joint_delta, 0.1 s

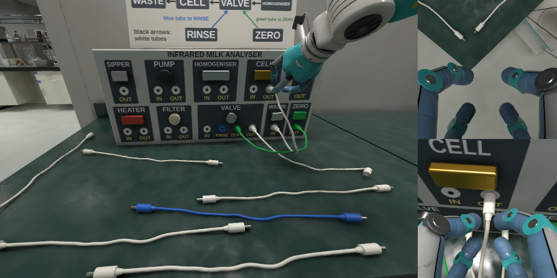R joints 90 61 -95 104 -141 49 40, 628 -233 198, 79 6 -61, -37 -74 -56, 22, tips 0 -17 123, 17 0 123, 0 18 123, -18 0 123. L joints 95 87 -61 125 -60 100 -26, 330 299 337, 0 0 -100, 0 -100 0, 40, tips 0 27 123, 27 0 123, 0 -27 123, -27 0 123. Torso joints 422. Base. Head -5 26. Camera 169 -7 266, 90 -7 -44, -8 -100 0

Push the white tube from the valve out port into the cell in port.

R500502500503500502500500t500501500i500500500m500500500r500500500 L500500500500500500500501t500500500i500500500m500500500r500500500 E499500
